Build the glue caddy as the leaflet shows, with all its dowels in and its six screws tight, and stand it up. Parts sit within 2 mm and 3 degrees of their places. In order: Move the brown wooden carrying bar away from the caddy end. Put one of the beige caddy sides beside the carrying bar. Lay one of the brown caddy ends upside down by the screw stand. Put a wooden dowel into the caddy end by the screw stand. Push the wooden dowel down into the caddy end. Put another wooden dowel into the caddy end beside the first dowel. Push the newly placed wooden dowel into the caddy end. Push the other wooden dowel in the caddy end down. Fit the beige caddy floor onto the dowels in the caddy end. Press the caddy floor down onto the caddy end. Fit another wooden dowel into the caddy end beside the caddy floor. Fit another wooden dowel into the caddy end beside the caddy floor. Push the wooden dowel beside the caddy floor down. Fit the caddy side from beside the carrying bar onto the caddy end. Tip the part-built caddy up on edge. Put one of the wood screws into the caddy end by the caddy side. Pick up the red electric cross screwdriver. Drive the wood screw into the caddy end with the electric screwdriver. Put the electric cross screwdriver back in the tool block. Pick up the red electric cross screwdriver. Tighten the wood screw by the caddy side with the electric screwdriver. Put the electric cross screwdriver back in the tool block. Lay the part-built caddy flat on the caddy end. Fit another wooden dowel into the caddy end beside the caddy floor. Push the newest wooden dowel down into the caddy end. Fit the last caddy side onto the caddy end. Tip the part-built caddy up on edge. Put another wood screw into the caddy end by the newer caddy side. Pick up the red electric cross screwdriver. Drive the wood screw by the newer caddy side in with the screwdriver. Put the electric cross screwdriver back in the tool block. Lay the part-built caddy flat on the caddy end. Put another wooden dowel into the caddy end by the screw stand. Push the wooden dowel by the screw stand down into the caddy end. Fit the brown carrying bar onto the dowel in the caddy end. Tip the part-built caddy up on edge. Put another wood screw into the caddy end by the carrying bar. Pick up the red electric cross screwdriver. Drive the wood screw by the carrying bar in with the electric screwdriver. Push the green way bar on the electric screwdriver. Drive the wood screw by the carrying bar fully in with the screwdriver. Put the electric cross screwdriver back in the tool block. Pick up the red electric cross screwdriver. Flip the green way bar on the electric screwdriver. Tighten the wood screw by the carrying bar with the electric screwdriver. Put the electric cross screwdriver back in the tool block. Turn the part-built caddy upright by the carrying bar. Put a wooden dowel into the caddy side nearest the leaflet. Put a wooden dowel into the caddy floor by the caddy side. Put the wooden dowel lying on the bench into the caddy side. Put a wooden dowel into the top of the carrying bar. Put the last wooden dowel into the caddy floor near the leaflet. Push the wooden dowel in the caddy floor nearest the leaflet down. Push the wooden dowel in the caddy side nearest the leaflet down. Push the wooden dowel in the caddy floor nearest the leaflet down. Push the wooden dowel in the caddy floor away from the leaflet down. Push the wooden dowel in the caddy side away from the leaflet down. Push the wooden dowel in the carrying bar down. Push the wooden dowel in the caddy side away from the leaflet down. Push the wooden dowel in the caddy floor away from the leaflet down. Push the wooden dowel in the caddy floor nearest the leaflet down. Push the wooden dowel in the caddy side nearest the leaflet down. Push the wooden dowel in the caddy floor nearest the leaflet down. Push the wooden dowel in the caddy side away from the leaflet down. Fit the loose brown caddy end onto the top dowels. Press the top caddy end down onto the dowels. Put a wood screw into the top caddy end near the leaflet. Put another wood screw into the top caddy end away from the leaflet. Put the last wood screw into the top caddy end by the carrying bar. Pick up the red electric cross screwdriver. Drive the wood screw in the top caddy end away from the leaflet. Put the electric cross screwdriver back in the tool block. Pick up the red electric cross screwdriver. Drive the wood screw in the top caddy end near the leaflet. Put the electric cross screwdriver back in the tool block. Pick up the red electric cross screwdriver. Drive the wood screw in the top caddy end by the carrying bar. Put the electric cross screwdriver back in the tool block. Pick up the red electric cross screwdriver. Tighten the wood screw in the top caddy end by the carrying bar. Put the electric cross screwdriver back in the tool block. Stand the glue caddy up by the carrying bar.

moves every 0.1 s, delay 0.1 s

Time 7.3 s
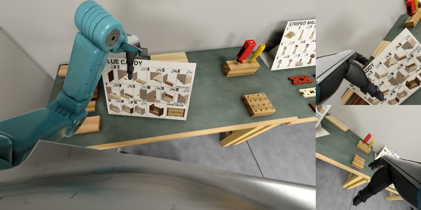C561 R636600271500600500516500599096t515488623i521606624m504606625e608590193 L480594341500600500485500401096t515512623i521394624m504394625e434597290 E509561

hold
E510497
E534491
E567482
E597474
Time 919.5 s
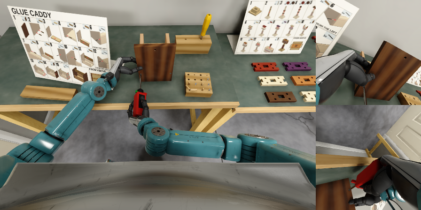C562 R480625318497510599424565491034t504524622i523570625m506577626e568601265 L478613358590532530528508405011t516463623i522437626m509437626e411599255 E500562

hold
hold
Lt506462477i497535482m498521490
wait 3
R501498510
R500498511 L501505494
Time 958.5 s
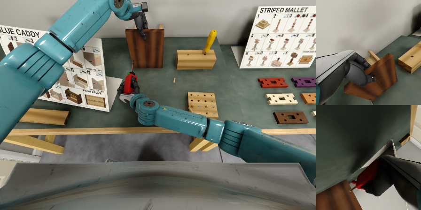C562 R471627343497513599410543492032t498525621i519570625m505575626e559598275 L486594384526597497491499400011t516470625i521444624m504445623e431561302 E500562

R505495519
hold
hold
hold
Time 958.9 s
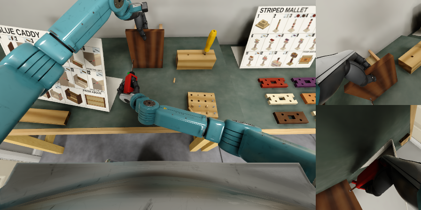C562 R471626343497514599410543492032t498525621i519570625m505575626e559598275 L486594384526597497491499400011t516470625i521444624m504445623e431561302 E500562

hold
hold
Lt498453475i497530482m501510495
R504496516
R503498512
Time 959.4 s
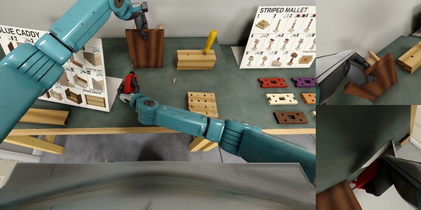C562 R471627343497514599410543491032t498525621i519570625m505576626e559598275 L486594384526597497491499400011t516470625i521444624m505445623e431561302 E500562

R502499509
R501500505
R500500503
R499500500
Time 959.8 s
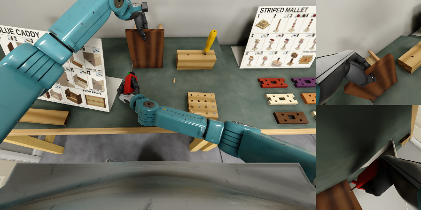C562 R471627343498513599410543493033t498525621i519570625m504575626e559599274 L487594383526597496491499400011t516471625i521445624m505445623e431561302 E500562

R499500496
R500500492
R504500490500500499500t514545481i502470489m501482494
R512500491500500495500
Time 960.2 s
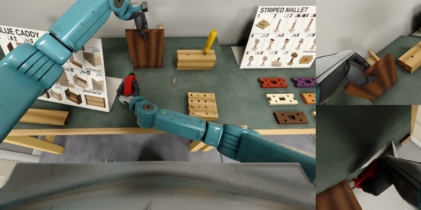C562 R471628339497512599410542493035t506523623i518572625m503574625e560600271 L486595382526597497492499400011t516471625i521445624m505446623e432561299 E500562

R518500494500500493500t508546479i502469488e517497505
R520500496500500492500
R520501498500500492500
R521501500500500493500t511544481i496472489m499481493
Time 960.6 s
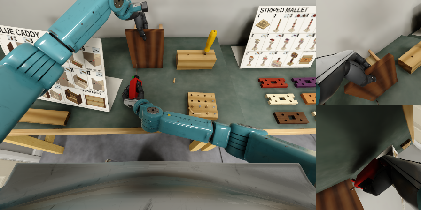C562 R477627337500512599414550494033t503524622i524570625m506575626e565599272 L487594383526597496491499400011t516471625i521445624m505446623e431561301 E500562

R522501501500500493500
R521500501500500493500
R521499501500500493500
R522498501500500493500
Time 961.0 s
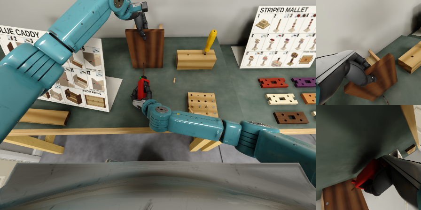C562 R487627337501511599420560494033t501524622i525569625m506575626e574597274 L486594383526597496491499400011t516471625i521445624m505446623e431561301 E500562

R523499501501500493500
R523500501501500493500
R522500501500501494500
R520500502500501496500 Lt499452474m499508495
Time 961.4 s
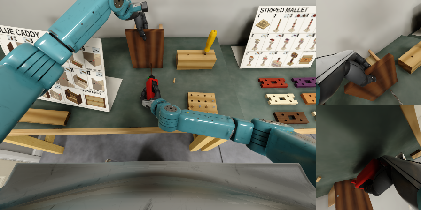C562 R496627337501510599426567494033t501524622i525569625m506575626e580596275 L487594383526597496491499400011t516471625i521445624m505446623e431561301 E500562

R518500503500500498500
R516500504500500499500
R512500503
R508500502
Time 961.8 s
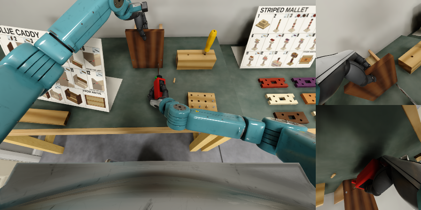C562 R504627338502510599429570494033t501524622i525569625m506575626e586594274 L487594383526597496491499400011t516471625i521445624m504446623e431561301 E500562

R505500501
hold
hold
Rt515543481i495471488m499480493
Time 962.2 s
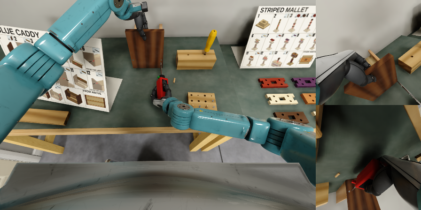C562 R506627339502510599429570494033t500524622i525569625m506575626e588593274 L487594383526597496491499400011t516471625i521445624m504446623e431561301 E500562

hold
R501499502
R501499503499501500500i503471489m501481494
R500498505498503500500
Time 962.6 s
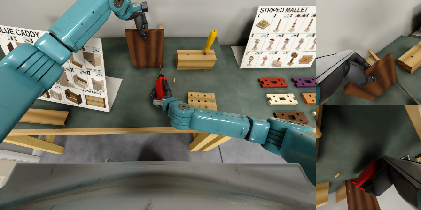C562 R506627339502510599429570494034t500524622i516571625m504574626e588593274 L487594383526597496491499400011t516471625i521445624m504446623e431561301 E500562

R499498505498503500500
R500498504
hold
R500500501
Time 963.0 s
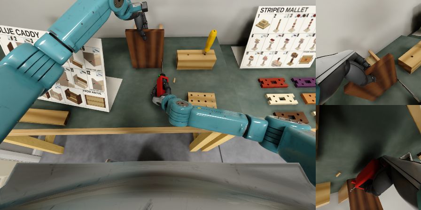C562 R507627340504512599429570494033t501524622i524570625m508575626e588593275 L487595382526597497492499400011t516471625i521445624m504446623e432561299 E500562

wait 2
R499499501
R497499502
R497499504
R499500504
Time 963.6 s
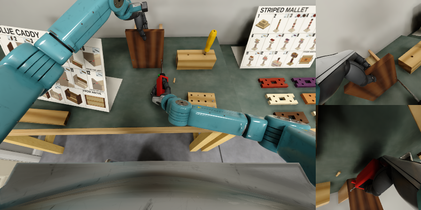C562 R506627341506512599429570495033t501524622i524570625m508575626e586593276 L487594383526597496491499400011t516471625i521445624m504446623e431561301 E500562

hold
hold
hold
R500499502
R501498504
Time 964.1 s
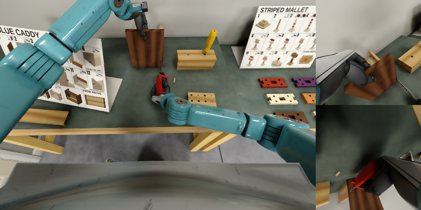C562 R506627342506512599429570495033t501524622i524569625m508575626e585593276 L487594383526597496491499400011t516471625i521445624m504446623e431561301 E500562

R500498506 Li497530481m501508496
R500499506i496471488m498482494
R501498507
R501498509
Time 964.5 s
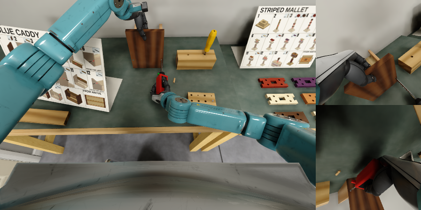C562 R506626343505513599429570495032t501524622i524569625m508575626e585592277 L487594383526597496491499400011t516471625i521445624m504445623e431561302 E500562

R501497510
R501496512
hold
R501497511501500500500t520542482i496473489m497480493
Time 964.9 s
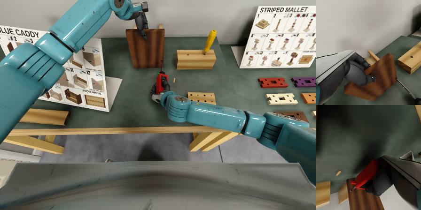C562 R506627344506514599429571494031t498525621i524569624m508575626e585592277 L487594383526597497491499400011t516470625i521444624m504445623e431561302 E500562

hold
hold
hold
hold
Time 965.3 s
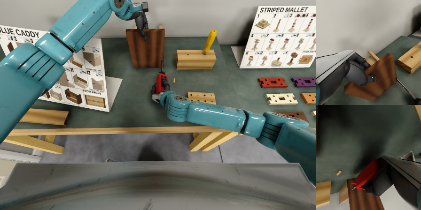C562 R506627344506514599430571494032t498525621i521569624m507575626e585592278 L487594384526597497491499400011t516470625i521444624m504445623e431561302 E500562

R501496513
R501495514
R501494515
R501494516
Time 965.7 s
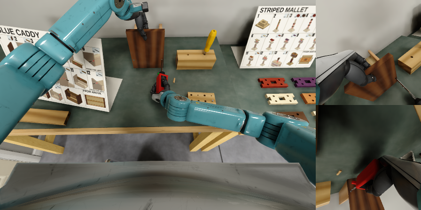C562 R506626344506514599430572494032t498525621i521569624m507575626e584592278 L487594384526597497491499400011t516470625i521444624m504445623e431561302 E500562

R501494518
hold
R501495519
hold
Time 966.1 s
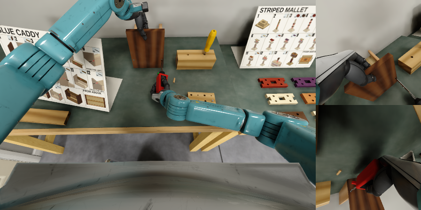C562 R506626344507515599431572494032t498525621i521569624m507575626e584591279 L487594384526597497491499400011t516470625i521444624m504445623e431561302 E500562

hold
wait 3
Lt499454475i497532480
hold
hold
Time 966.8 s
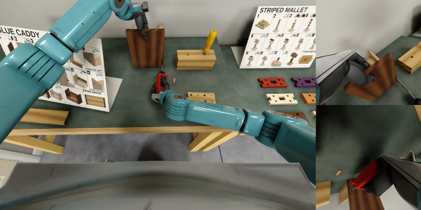C562 R505626344507515599431572494032t498525621i521569624m507575626e584591279 L487594384526597497491499400011t516470625i521444624m504445623e431561302 E500562

hold
R502496515t520541484i499474490
R501498511t520538487i499476492m498482494
R501499507t519535488i498478492m498483494
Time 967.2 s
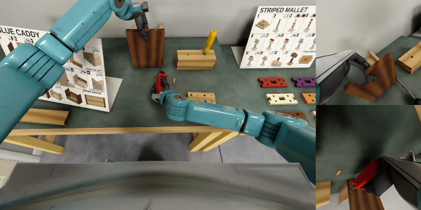C562 R505627344506514599431572494032t498525621i523569624m507576626e584592278 L487594384526597497491499400011t516470625i521444624m504445623e431561302 E500562

R501500504t519533490i498479493m497483495
R501501501t518532490i498480493
R500500498t518532491i498480494m498484495
R500499494t516532490m499485495
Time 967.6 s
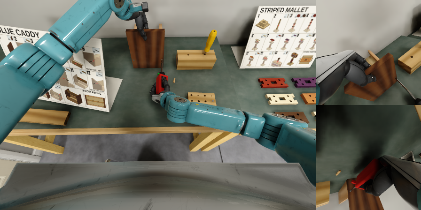C562 R506627343506513599430571495034t504523622i522570625m505575626e585592277 L487594383526597496491499400011t516470625i521444624m504445623e431561302 E500562

R500497490500500502500t511532490i498480494m500486496
R498494487499502503500t506533489m500488496
R496490487498505505500
R494488492497508507500t504532490
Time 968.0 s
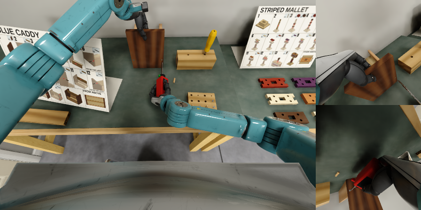C562 R506625337507514599427569495035t507522623i522571625m505574626e587594275 L487595382526597497492499400011t516470625i521444624m504445623e432561299 E500562

R493487497497509509500e490504499
R493487499497510510500t504532490e488504500
R493486499497510510500
R494485500497510510500t504531490i499480494
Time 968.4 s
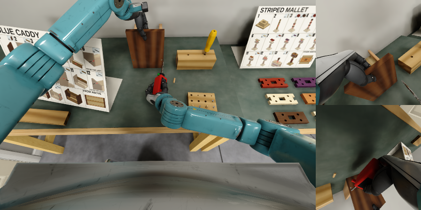C562 R503619336520521596418557505034t503523622i522571625m505575626e580596273 L487594383526597496491499400011t516470625i521444624m504445623e431561301 E500562

R494485501497510510500
R494485502497510510500
R495485503497510510500
R495484503497510510500t506530491m500487496
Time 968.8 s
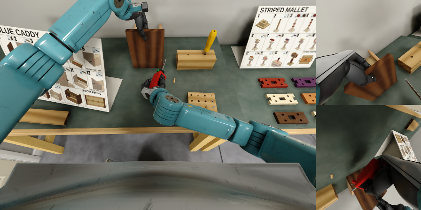C562 R501613337531529591412544516034t501524622i522570625m505575626e574598273 L487594383526597496491499400011t516470625i521444624m504445623e431561301 E500562

R496484502497510510500
R497485504497510510500
R497486507497510510500
R497486509497510510500t506529491
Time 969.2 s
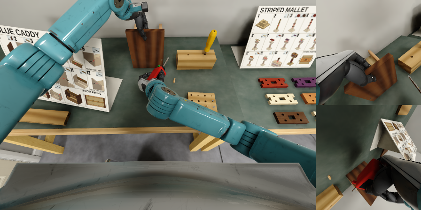C562 R500607339539539584409532527033t499524622i522570625m505575626e567599273 L487594383526597496491499400011t516470625i521444624m504445623e431561301 E500562

R498486510496510509500
R500487510496510509500
R500487511497510510500
R501487511498510510500
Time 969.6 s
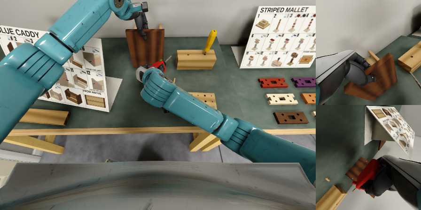C562 R500602341543550575410520538033t498524621i522569625m505575626e562599274 L487595382526597497492499400011t516470625i521444624m504445623e432561299 E500562

R502487511497510510500
R503487511497510510500
R503486511497510510500
R504487511497510510500e494492511
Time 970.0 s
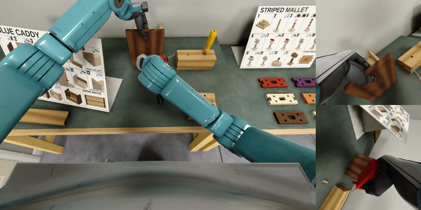C562 R502597346546560566415509551033t498524621i522569625m505575626e557597276 L487595382526597497492499400011t516470625i521444624m504445623e432561299 E500562

R504489510497509509500e499489515
R503492507498506505500e501492510
Li497532479m501508497
hold
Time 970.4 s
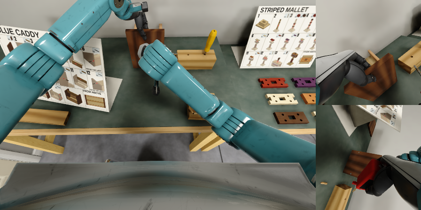C562 R503594348546566560419504558033t497524621i522569625m505575626e557594280 L487595382526597497492499400011t516470625i521444624m504445623e432561299 E500562

hold
R503494506499504504500
R506489511497508509500e498492509
R507487513497510510500t507528492m500487496e502488515
